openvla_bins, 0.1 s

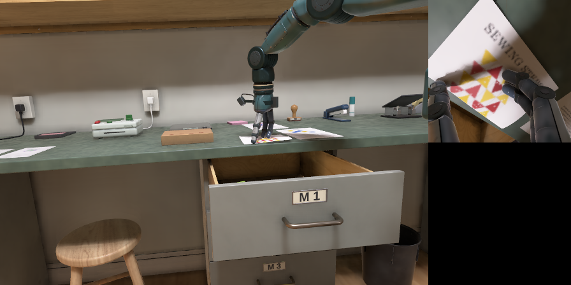R 155 -25 824, 7 96 28, 57 -27 77, 66, tips 0 -71 119, 10 10 123, -10 9 123. Camera 336, -5 -98 -18

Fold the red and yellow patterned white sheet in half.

128 129 128 129 128 127 121 128 128 128 128 128 128 128 128 128
